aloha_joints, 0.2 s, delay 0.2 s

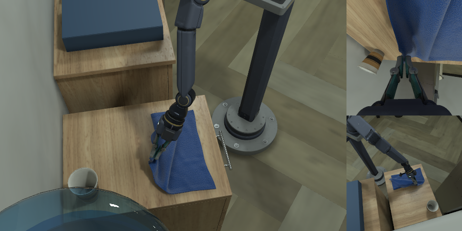R joints 21 87 27 76 -132 25 77, 694 -53 691, 55 -13 -83, -32 88 -35, 4. Camera 1124 328 1754, -45 -33 -83, -58 82 -1
[0.359, 1.510, 0.464, 1.320, -2.309, 0.445, 1.342, 0.04]

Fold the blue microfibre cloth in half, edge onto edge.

[0.246, 1.518, 0.496, 1.512, -2.579, 0.797, 1.444, 0.06]
